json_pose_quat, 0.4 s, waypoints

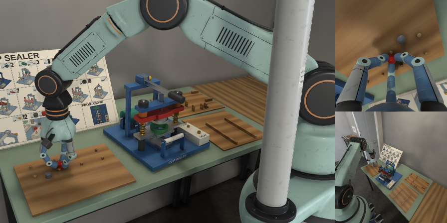R 447 411 27, 0 0 -100, 92 39 0, 14, tips 0 -14 146, 15 8 146, -12 7 146. Base. Camera -325 650 571, 71 -57 -43, -60 -80 7
{"arm": {"position": [0.447, 0.411, 0.027], "rotation": [0.001, -0.552, -0.834, -0.001], "gripper": 0.014, "thumb": [0.000, -0.014, 0.146], "index": [0.015, 0.008, 0.146], "middle": [-0.012, 0.007, 0.146]}, "base": [0.000, 0.000, 0.000]}

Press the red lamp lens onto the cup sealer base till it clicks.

{"arm": {"position": [0.447, 0.411, 0.059], "gripper": 0.000, "thumb": [0.000, 0.001, 0.138], "index": [-0.005, -0.003, 0.134], "middle": [0.006, -0.003, 0.134]}}
